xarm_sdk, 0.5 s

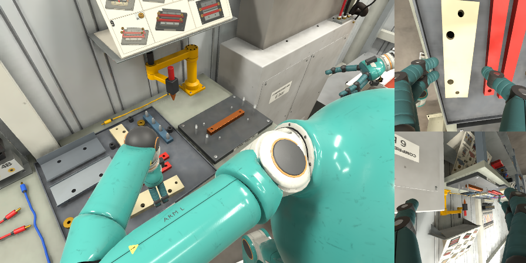R 398 -284 152, 26 79 -56, -95 31 0, 126, tips 0 -75 146, 12 74 147, -12 74 147. L 217 454 57, 8 1 -100, 97 25 8, 65, tips 0 42 146, 12 -40 146, -12 -41 147. Base. Camera -146 431 683, 64 -20 -74, -29 -96 0
right.set_servo_cartesian([397.6, -283.7, 151.5, 180.0, 56.2, -108.2])
right.set_gripper_position(850)
right.move_thumb(0.0, -74.9, 145.6)
right.move_index(11.5, 73.7, 146.7)
right.move_middle(-11.5, 73.7, 146.7)
left.set_servo_cartesian([217.0, 453.8, 56.6, 175.4, 0.4, 104.5])
left.set_gripper_position(440)
left.move_thumb(0.0, 41.8, 145.6)
left.move_index(11.5, -40.4, 146.5)
left.move_middle(-11.5, -40.7, 146.5)
base.move(0.0, 0.0, 0.0)

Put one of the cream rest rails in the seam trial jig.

right.set_servo_cartesian([397.7, -283.7, 151.3, 179.7, 56.2, -108.4])
right.move_index(11.5, 73.6, 146.8)
right.move_middle(-11.5, 73.6, 146.8)
left.set_servo_cartesian([216.7, 454.8, 45.7, 175.8, 0.2, 104.5])
left.set_gripper_position(421)
left.move_thumb(0.0, 40.7, 145.6)
left.move_index(11.5, -39.3, 146.5)
left.move_middle(-11.5, -39.2, 146.5)
